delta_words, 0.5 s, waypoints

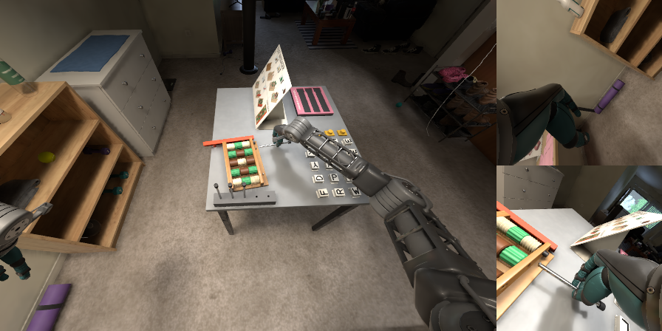R 142 625 531, 0 100 2, -21 -2 98, 4, tips 15 37 124, 24 55 125, 7 56 125, -10 42 56. L -604 510 -9, 2 87 -49, 100 2 7, 21, tips 15 -21 124, 15 -72 125, 7 -44 74, -10 -41 66. Base. Head -20 57. Camera 695, 0 84 54, 100 0 0

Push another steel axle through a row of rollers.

R left 8 down 31 away 1 tipnear 1 cw 1 tipleft 1 close 4t501510496i499495498m500496498r500500500 L right 0 tipaway 0 close 1t500500500i500500500m500500500r500500500 E500500
